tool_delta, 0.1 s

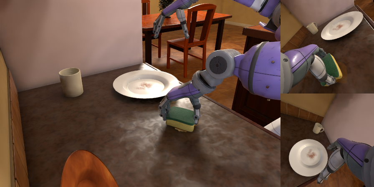R 112 189 805, 0 100 0, -97 0 26, 96, tips 15 -12 123, 21 106 124, 4 106 125, -13 107 122. L 114 377 537, 1 100 0, 86 -1 -51, 75, tips 17 -1 124, 21 -91 125, 4 -90 125, -13 -87 121. Camera 398, -1 48 88, 100 3 0

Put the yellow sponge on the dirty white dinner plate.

R500500500 L493503501500500500485t498495500i500503500m500502500r500502500
